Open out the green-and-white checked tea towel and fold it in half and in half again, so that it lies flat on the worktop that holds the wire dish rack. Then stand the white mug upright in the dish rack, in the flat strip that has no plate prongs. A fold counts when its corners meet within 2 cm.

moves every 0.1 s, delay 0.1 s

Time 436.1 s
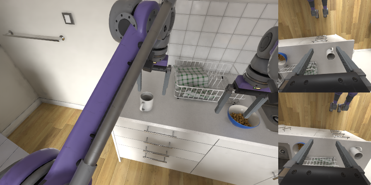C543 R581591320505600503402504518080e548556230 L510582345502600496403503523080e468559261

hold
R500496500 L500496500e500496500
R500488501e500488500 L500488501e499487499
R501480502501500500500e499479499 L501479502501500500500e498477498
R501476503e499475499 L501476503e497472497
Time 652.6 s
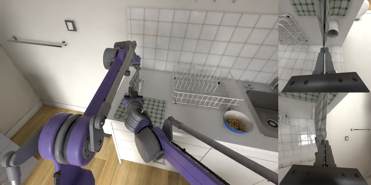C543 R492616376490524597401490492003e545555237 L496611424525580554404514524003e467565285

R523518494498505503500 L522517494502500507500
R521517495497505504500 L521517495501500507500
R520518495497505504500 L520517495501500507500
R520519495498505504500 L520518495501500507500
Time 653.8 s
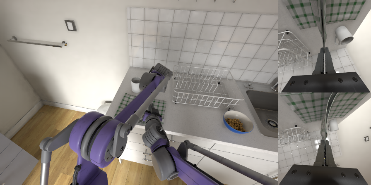C543 R517640370507532594406471517003e545556240 L523634418500580560404482524003e480568287

R513520498499507509500 L513519497501500506500
R513520498498507509500 L513520497501500506500
R513520498498508509500 L512520498501500507500
R512520497499508509500 L511518498501500507500
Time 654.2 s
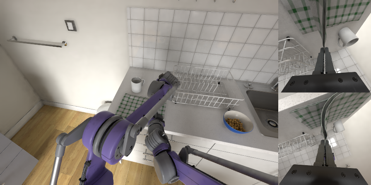C543 R522648369512535593413459527003e543557246 L529642416493579561407473523003e485571290

R510518497499507510500 L509517498501500506500
R509516498499507510500 L508516498501500506500
R508515498499508511500 L507515499501500506500
R508515498500508512500 L507514499502500506500
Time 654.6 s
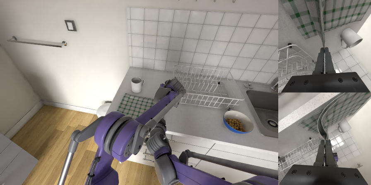C543 R526656368517538591423447537003e542558252 L533649416485577563410464523003e489575293

R507514498500508512500 L506513499502500506500
R507513498500508512500 L505511498501500505500
R505511499500508511500 L504509498501500505500
R504509500501507509500 L503508499501500504500
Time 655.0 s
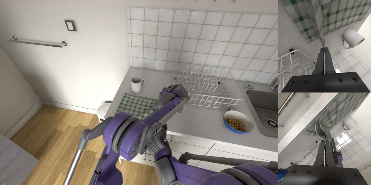C543 R528661368520541589437436544003e540560257 L536654415480574564413457522003e493579295

R503507499501505507500 L502506500500500503500
R502505499500503505500 L501504500500500502500
hold
L500501500
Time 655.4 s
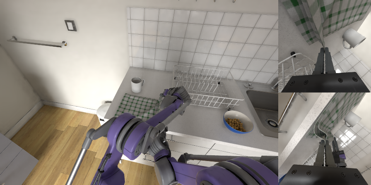C543 R529664367522543587448429548003e539562260 L537657415476572565415453522003e496581296

hold
hold
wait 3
R499498501500499498500 L500498500
R498495501500497495500 L499496501500500498500
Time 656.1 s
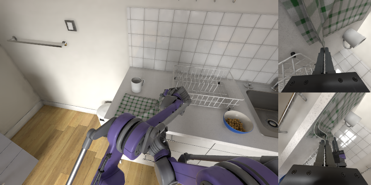C543 R529664367522543587448430548003e539562260 L537657415476572565415453522003e496581296

R495491501500494492500 L497493501499500496500
R492488501500492489500 L494491501499500495500
R490485502499491488500 L491488502499500495500
R488483503499491487500 L489486503499500494500
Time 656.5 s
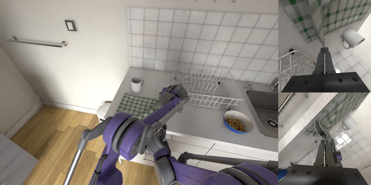C543 R527660368520540589434438543003e540560257 L535654415481574564412458522003e493579295

R487481503500490486500 L487484504498500493500
R485480503500490486500 L485483504498500493500
R483477504500490487500 L484480503499500493500
R481475505502489487500 L482477503499500492500
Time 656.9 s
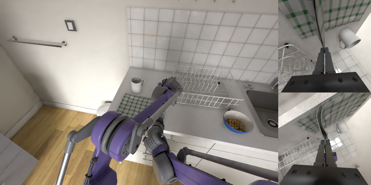C543 R522652369515538591418453533003e542558250 L529647417488578562408467523003e488574293

R478473506502489487500 L479474505498500491500
R475472506502489487500 L476473506498500491500
R472472506503489488500 L474473506498500491500
R472473505503490489500 L473473506498500490500
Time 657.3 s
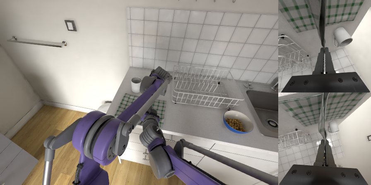C543 R513640371506533594406469517003e544556243 L519636419498580560405480523003e480569288

R472473505503491491500 L473473506498500490500
R472473506503492493500 L473472507498500490500
R472473507503492494500 L472473507498500490500
R471474507503492494500 L470475507498500490500
